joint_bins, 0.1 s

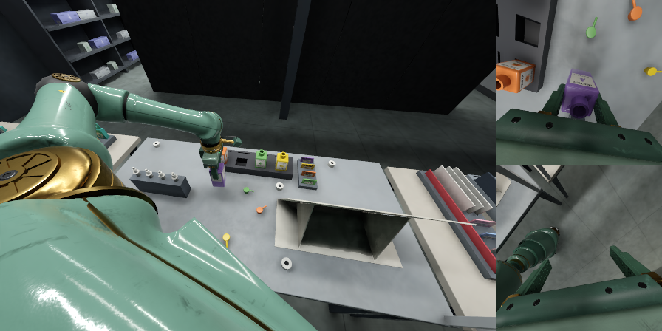R joints 109 13 67 106 23 131 8, 200 -583 439, 0 0 -100, 0 -100 0, 110. L joints 92 80 -114 116 100 -79 6, 347 404 137, -1 0 -100, -82 -58 1, 50. Torso joints 400. Base. Head 39 49. Camera 106 50 634, 51 42 -75, 63 -77 0

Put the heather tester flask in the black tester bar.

128 128 128 128 128 128 128 255 129 116 132 114 137 125 123 92 128 128 128 128 128 128
